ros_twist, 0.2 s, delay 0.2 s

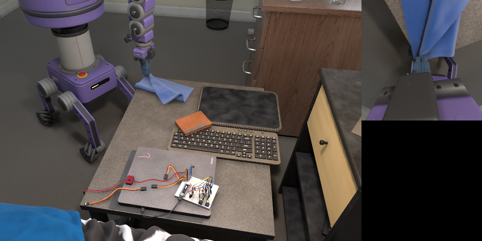R 373 109 458, 0 0 -100, 29 -96 0, 4. Camera 1220 -639 1153, -49 57 -66, 76 65 0

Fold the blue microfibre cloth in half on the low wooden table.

twist: {linear: {x: 0.001, y: 0.009, z: -0.032}, angular: {x: 0.01, y: -0.01, z: 0.01}}
gripper: {position: 0.000}
